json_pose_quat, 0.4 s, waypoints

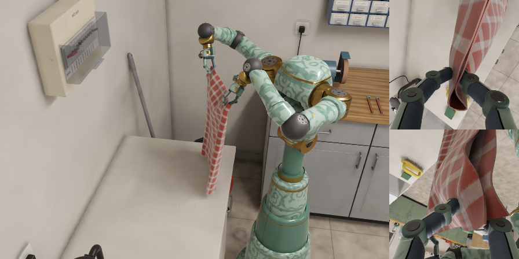R 254 -295 1370, 24 52 -82, -97 3 -26, 0, tips 0 0 96, 0 9 99. L 353 -63 1370, 37 -32 -88, -77 42 -48, 0, tips 0 6 99, 0 -5 98. Camera 1179 923 2169, -46 -67 -58, -82 57 -1
{"right": {"position": [0.254, -0.295, 1.370], "rotation": [0.282, -0.688, 0.662, 0.099], "gripper": 0.000, "thumb": [0.000, 0.000, 0.096], "index": [0.000, 0.009, 0.099]}, "left": {"position": [0.353, -0.063, 1.370], "rotation": [0.083, -0.483, 0.839, -0.236], "gripper": 0.000, "thumb": [0.000, 0.006, 0.099], "index": [0.000, -0.005, 0.098]}}

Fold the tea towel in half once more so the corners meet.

{"right": {"rotation": [0.280, -0.687, 0.663, 0.103], "thumb": [0.000, 0.019, 0.084], "index": [0.000, -0.025, 0.076]}, "left": {"thumb": [0.000, -0.020, 0.082], "index": [0.000, 0.025, 0.076]}}
